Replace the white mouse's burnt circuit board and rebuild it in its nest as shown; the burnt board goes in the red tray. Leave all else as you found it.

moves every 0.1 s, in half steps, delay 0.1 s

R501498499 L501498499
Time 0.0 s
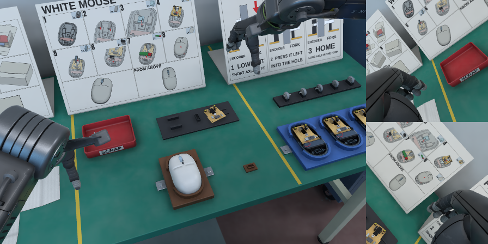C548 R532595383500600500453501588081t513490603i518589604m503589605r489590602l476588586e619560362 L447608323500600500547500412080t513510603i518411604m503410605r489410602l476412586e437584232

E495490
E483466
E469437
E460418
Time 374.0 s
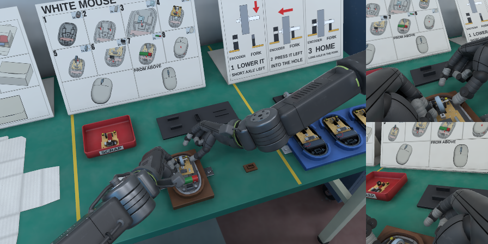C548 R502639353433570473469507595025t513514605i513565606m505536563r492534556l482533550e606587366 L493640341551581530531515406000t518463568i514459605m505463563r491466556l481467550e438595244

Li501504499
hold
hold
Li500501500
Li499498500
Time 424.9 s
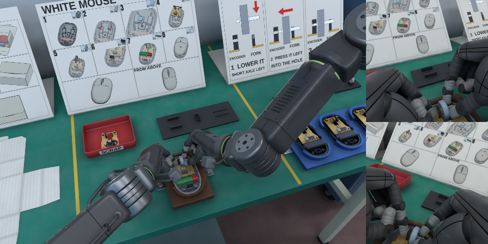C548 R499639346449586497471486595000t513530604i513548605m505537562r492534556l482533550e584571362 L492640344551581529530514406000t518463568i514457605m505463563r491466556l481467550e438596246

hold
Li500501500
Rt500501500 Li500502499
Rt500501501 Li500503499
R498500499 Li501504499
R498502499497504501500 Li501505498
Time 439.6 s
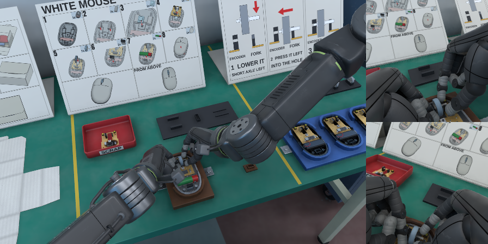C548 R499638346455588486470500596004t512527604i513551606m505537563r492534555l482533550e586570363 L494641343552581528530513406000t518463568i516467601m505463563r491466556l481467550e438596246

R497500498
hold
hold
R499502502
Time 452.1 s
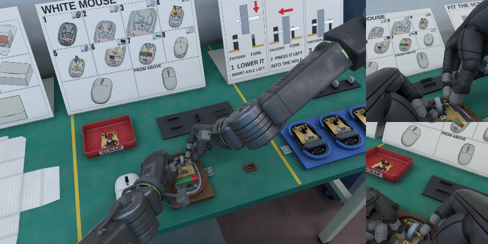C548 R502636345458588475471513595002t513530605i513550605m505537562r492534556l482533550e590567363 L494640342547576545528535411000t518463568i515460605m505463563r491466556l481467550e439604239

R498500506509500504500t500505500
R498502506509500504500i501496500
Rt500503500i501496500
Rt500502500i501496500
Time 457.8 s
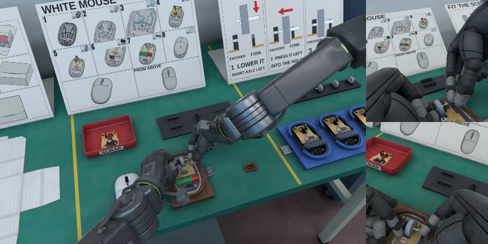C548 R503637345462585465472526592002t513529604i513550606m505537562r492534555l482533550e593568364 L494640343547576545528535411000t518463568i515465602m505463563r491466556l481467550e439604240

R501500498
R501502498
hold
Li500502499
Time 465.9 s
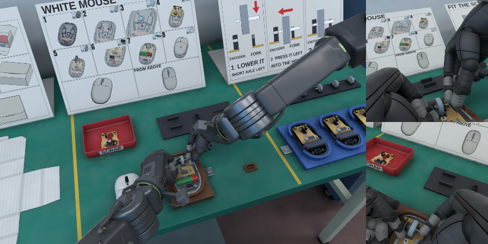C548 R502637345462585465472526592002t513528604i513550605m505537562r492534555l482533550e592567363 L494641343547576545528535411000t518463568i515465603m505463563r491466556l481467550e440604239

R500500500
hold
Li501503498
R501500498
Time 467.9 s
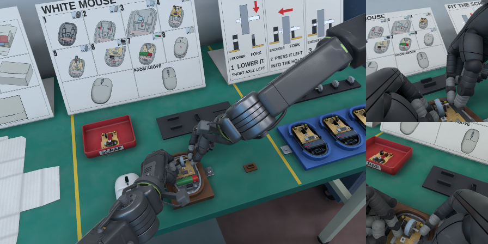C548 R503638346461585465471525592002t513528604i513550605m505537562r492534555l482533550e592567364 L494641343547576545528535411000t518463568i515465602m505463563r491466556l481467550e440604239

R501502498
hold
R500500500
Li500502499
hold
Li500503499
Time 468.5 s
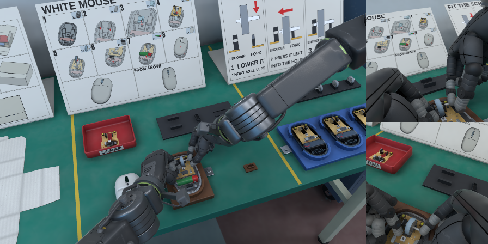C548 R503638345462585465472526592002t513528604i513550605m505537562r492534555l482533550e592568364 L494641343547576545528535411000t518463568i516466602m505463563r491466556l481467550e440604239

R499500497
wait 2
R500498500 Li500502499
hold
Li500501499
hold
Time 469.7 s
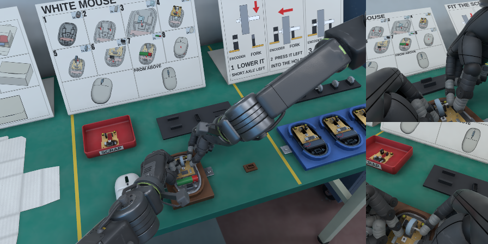C548 R502638345462585465472526592002t513528604i513550605m505537562r492534555l482533550e592568363 L494641342547576545528535411000t518463568i515466602m505463563r491466556l481467550e440604239

R501500498 Li499500500
Li499499500
hold
R501500498501502498500
R501500498502502494500
R499498497502504489500
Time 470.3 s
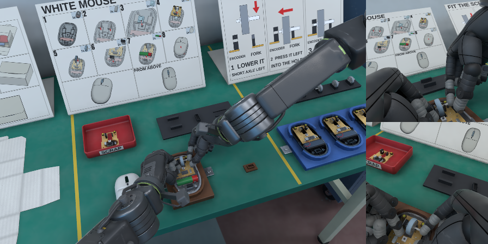C548 R502638345462586465472525593002t513528604i513550605m505537562r492534555l482533550e592568363 L494641342547576545528535411000t518463568i515465602m505463563r491466556l481467550e440604239

R498498496502504489500
R497498498504504488500
R498500499505504489500 Li499500500
R499500497504504488500
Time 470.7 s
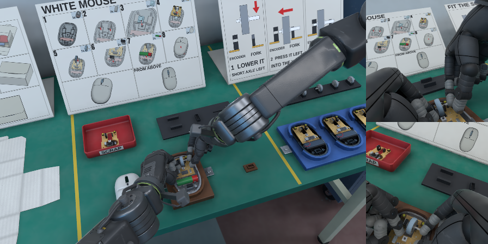C548 R502638345467588467476526594002t513528604i513550605m505537562r492534555l482533550e588566362 L494641342547576545528535411000t518463568i515465602m505463563r491466556l481467550e440604239

R499500497502504489500
R499500497502504489500
R498500499504506491500 Li499501500
R499500497504504491500
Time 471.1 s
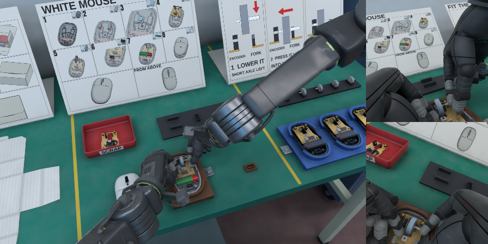C548 R502638345472591470480525595002t513528604i513550605m505537562r492534555l482533550e585565361 L494641342547576545528535411000t518463568i515465602m505463563r491466556l481467550e440604239

hold
Li499500499
Li499500499
Li499499500
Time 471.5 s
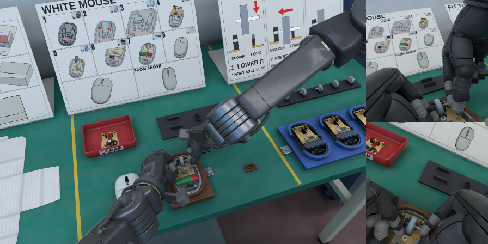C548 R502638345474592471482525595002t513528604i513550605m505537562r492534555l482533550e582564360 L494641342547576545528535411000t518463568i515465602m505463563r491466556l481467550e440604239

hold
R503498499
R504498501 L503502499i499500500
R504496501 L502500501
R503492502 Li499501500
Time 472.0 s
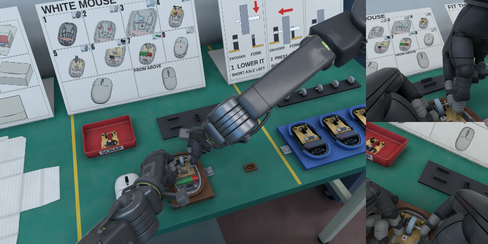C548 R502638345474592471482525595002t513528604i513550605m505537562r492534555l482533550e583564360 L494641342547576545528535411000t518463568i515465602m505463563r491466556l481467550e440604239

R501490503 L500498500
R501488503
R500490500 Li499500499
R498492499 L503498499
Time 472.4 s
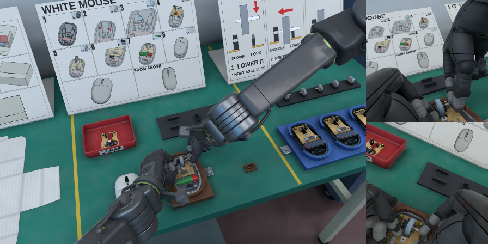C548 R502637345474592471482525595002t513528604i513550605m505537562r492534555l482533550e583563360 L493641343547576545528535411000t518463568i515464603m505463563r491466556l481467550e439603239

Li499498500
R499498497 Li499495502
R499498497
hold
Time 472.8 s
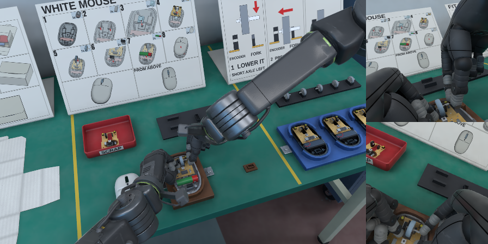C548 R501636345475592471482525595002t513528604i513550605m505537562r492534555l482533550e583562360 L493640343547576545528535411000t518464568i515463603m505463563r491466556l481467550e439603239

Li499497501
Li499496501
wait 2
Li499496501
Li499494502
L503498499i499493502
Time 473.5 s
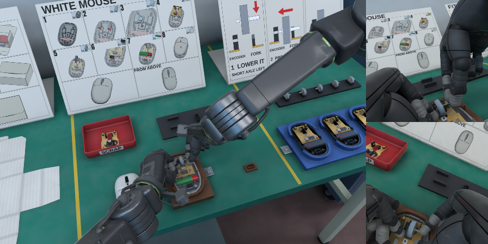C548 R501636345475592471482525595002t513528604i513550605m505537562r492534555l482533550e583562360 L493640343547576545528535411000t518463568i515463604m505463563r491466556l481467550e439603239

R503500499 L502496497i499495502
L503496495i499495502
Li499494502
R504500501
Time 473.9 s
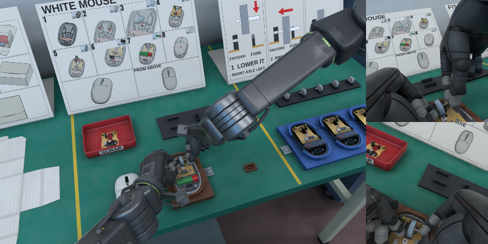C548 R501636345475592471482525595002t513528604i513550605m505537562r492534555l482533550e583563360 L493640342547576545528535411000t518463568i515460604m505463563r491466556l481467550e439603239

hold
hold
R503500499
R503502499
hold
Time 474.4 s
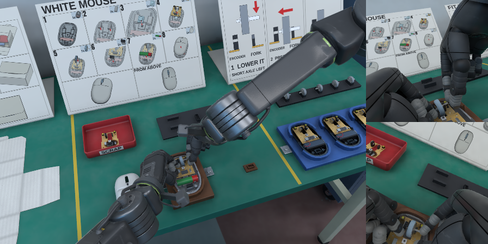C548 R501636345475592471482525595002t513528604i513550605m505537562r492534555l482533550e583563360 L494640342547576545528535411000t518463568i514459605m505463563r491466556l481467550e439603239

hold
hold
R500500500
hold
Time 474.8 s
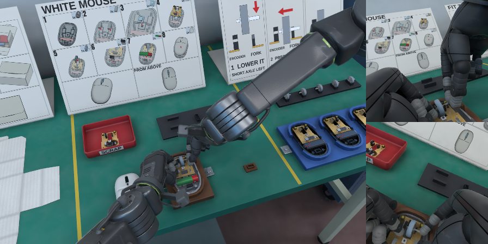C548 R501637345475592471482525595002t513528604i513550605m505537562r492534555l482533550e583563360 L494640342547576545528535411000t518463568i514460605m505463563r491466556l481467550e439603239

hold
hold
L502498497
R504498498 L503498495
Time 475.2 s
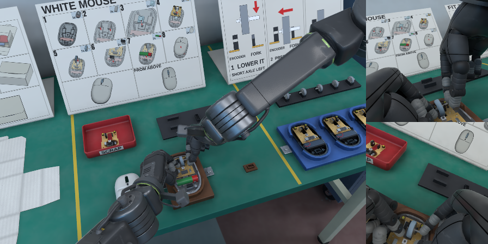C548 R501637345475592471482525595002t513528604i513550605m505537562r492534555l482533550e583563360 L494640342547576545528535411000t518463568i514459605m505463563r491466556l481467550e439603239

L503500495
L503500495
L503500495i500499500
R504498498 L503498495
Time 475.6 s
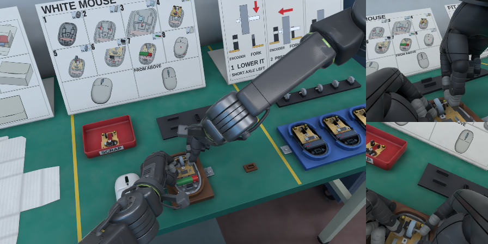C548 R501637345475592471482525595002t513528604i513550605m505537562r492534555l482533550e583563360 L494640341547576545528535411000t518463568i514457606m505463563r491466556l481467550e439603238

L503498495i500502499
Li500503499
Li500502500
Li500501500
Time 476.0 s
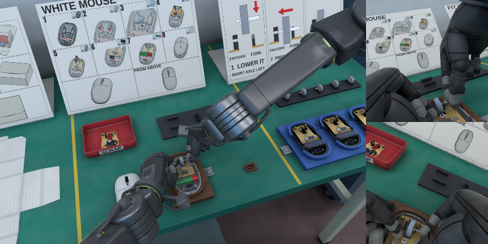C548 R502637345475592471482525595002t513528604i513550605m505537562r492534555l482533550e583563360 L494640340547576545528535411000t518463568i514459605m505463563r491466556l481467550e439603238

Li500501500
hold
hold
hold
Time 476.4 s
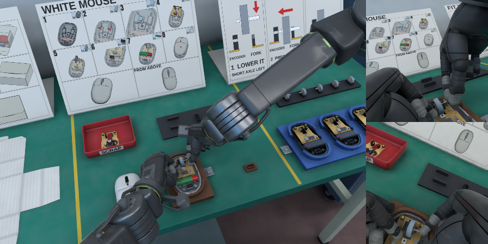C548 R501637345475592471482525595002t513528604i513550605m505537562r492534555l482533550e583563360 L494640340547576545528535411000t518463568i514459605m505463563r491466556l481467550e439603238

R501500498 L503500499
hold
R501502498
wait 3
R503500499
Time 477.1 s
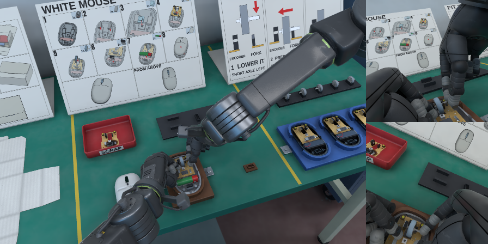C548 R501637345474592471482525595002t513528604i513550605m505537562r492534555l482533550e583563360 L494640340547576545528535411000t518463568i514459605m505463563r491466556l481467550e439603238

hold
hold
Li500501500
hold
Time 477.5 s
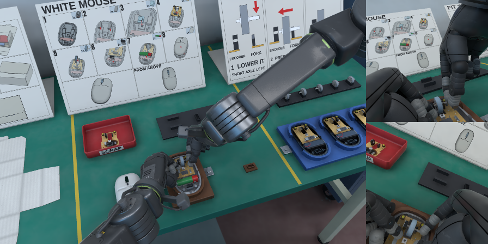C548 R501637345475592471482525595002t513528604i513550605m505537562r492534555l482533550e583563360 L494640340547576545528535411000t518463568i514459605m505463563r491466556l481467550e439603238

hold
hold
hold
hold
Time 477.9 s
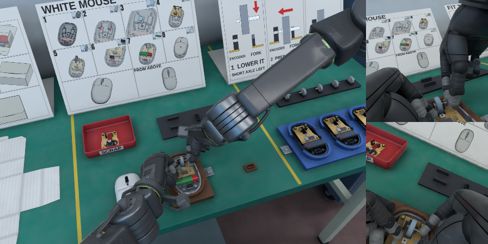C548 R501637345475592471482525595002t513528604i513550605m505537562r492534555l482533550e583563360 L494640340547576545528535411000t518463568i514460605m505463563r491466556l481467550e439603238

hold
R501498498
hold
hold
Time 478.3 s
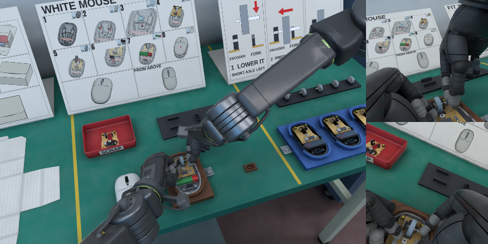C548 R501637345475592471482525595002t513528604i513550605m505537562r492534555l482533550e583563360 L494640340547576545528535411000t518463568i514460605m505463563r491466556l481467550e439603238

R501500498
hold
R501500498
R501500498
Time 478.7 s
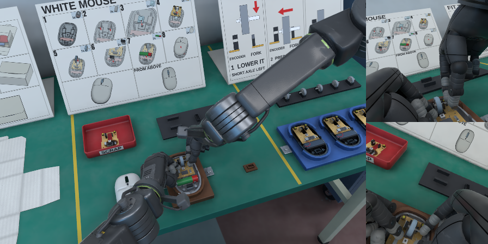C548 R501637345475592471482525595002t513528604i513550605m505537562r492534555l482533550e582563360 L494640340547576545528535411000t518463568i514460605m505463563r491466556l481467550e439603238

hold
R501500498
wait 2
R501498498 L503498499496500499500
R503496499 L502498501491500499500
L502498501489500498500
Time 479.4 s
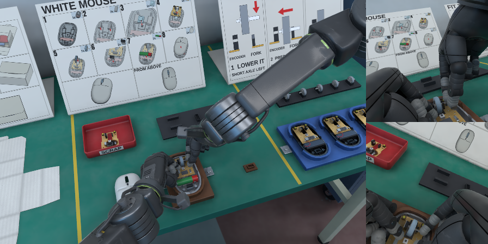C548 R501637345475592471482525595002t513528604i513550605m505537562r492534555l482533550e582563360 L494640340547577544528534410000t518463568i514460605m505463563r491466556l481467550e439603238

R507498500 L502498501488500496500
L502498501486500495500
R509500501 L501496503486500495500
R507502500 L501498503485500497500
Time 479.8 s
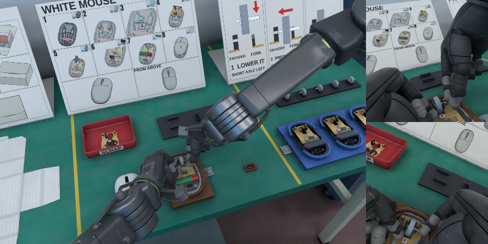C548 R502637345475592471482525595002t513528604i513550605m505537562r492534555l482533550e583563360 L494640341549578538529526408000t518463568i514460605m505463563r491466556l481467550e439601240

L500498500487500498500e495478518
R503504499 L502498501487500498500
R503504499 L502496501488500496500
hold
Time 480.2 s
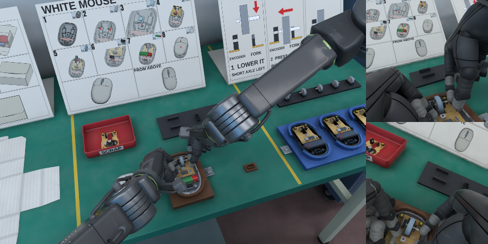C548 R502638345475592471482525595002t513528604i513550605m505537562r492534555l482533550e583564360 L494640341551580532530519406000t518463568i514460605m505463563r491466556l481467550e438597242

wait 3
R501498498
hold
R501500498
R501500498
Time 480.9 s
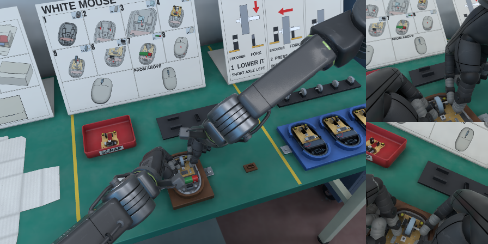C548 R502638345475592471482525595002t513528604i513550605m505537562r492534555l482533550e583564360 L494640341551580530530516406000t518463568i514460604m505463563r491466556l481467550e438596243

hold
R501500498
hold
R501500498
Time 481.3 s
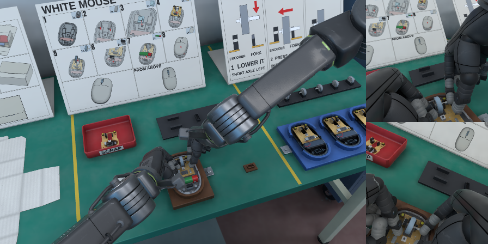C548 R502638345475592471482525595002t513528604i513550605m505537562r492534555l482533550e583564360 L494640341551580530530516406000t518463568i514460604m505463563r491466556l481467550e438596243

hold
R498498499
hold
R499498497
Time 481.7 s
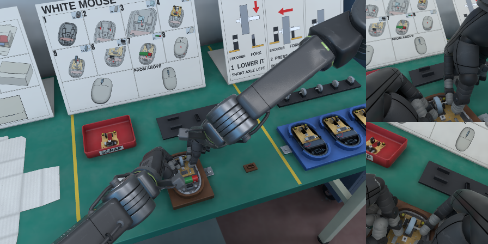C548 R501638345475592471482525595002t513528604i513550605m505537562r492534555l482533550e583564360 L494640341551580530530516406000t518463568i514460604m505463563r491466556l481467550e438596243

Re494494498
hold
hold
hold
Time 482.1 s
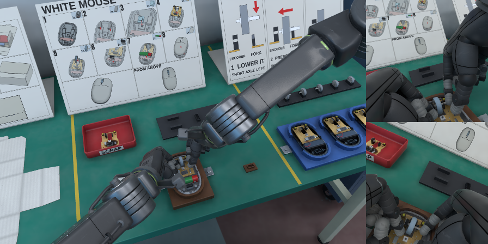C548 R501638345475592471482525595002t513528604i513550605m505537562r492534555l482533550e582563360 L494640341551580530530516406000t518463568i514460604m505463563r491466556l481467550e438595243

hold
L501500498
L501502498
L500504500
L500504500
L500504500
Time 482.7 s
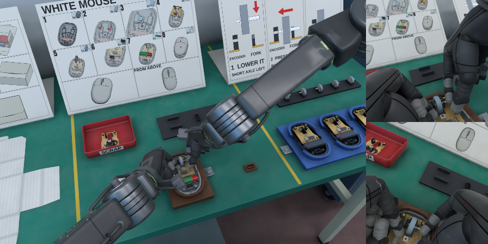C548 R501638345475592471482525595002t513528604i513550605m505537562r492534555l482533550e582563360 L493640341551580530530516406000t518463568i514460604m505463563r491466556l481467550e438595243

R500500500 Li500499500
L500506500
R498502499 L500508500
Li499497501
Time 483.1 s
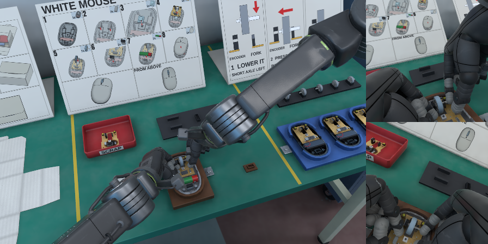C548 R501638345474592471482525595002t513528604i513550605m505537562r492534555l482533550e582563360 L493640341551580530530516406000t518463568i515461604m505463563r491466556l481467550e438596243

R498500499 L501508498i499496502
hold
R496498499 Li499498501
Li499497501
R496500499
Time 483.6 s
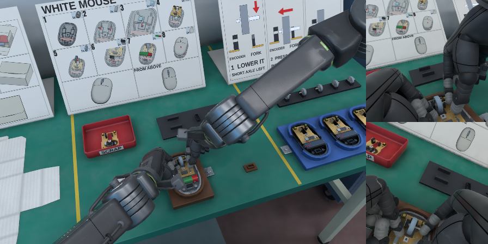C548 R501638345474592472482525595003t513528604i513550605m505537562r492534555l482533550e582563360 L493640341552580530530516406000t518463568i515461604m505463563r491466556l481467550e438596243

hold
Li499496501
Ri500499500 Li499495501
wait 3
R495500497i500499500
hold
Li499494502
R495500497
R493500495
Ri501498499 Li498493502
R493500495
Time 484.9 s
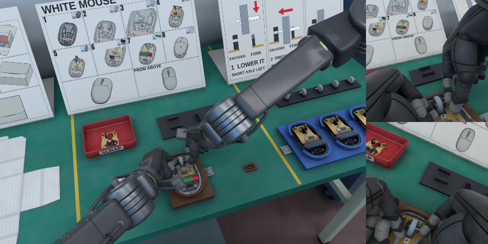C548 R501638345475592472483524595003t513528604i513551606m505537562r492534555l482533550e581563360 L493640341551580530530516406000t518463568i515461604m505463563r491466556l481467550e438596243

hold
Ri501496499 Li498492502
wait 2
R498500496t500503499
R499500497t500507498i501492498m500500498r499500499l500500498
R502500497t500507498m500500497r500500497 Li498491502
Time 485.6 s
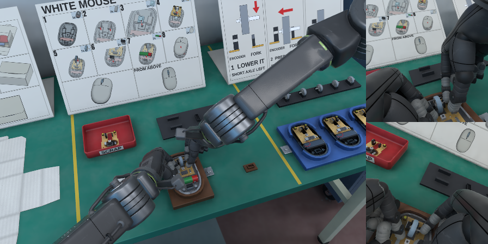C548 R500638345474592472483524595003t513529604i513552605m505537562r492534555l482533550e581563359 L493640341551580530530516406000t518463568i515461604m505463563r491466556l481467550e438596243

R504500498l501500498
R503498499501498506500t501503499m500500497r500500498l501500498
R503496499505498511500i501495498m500500497r500500498l501500498 Li498490503
R503494499507498515500r500500498l500500498
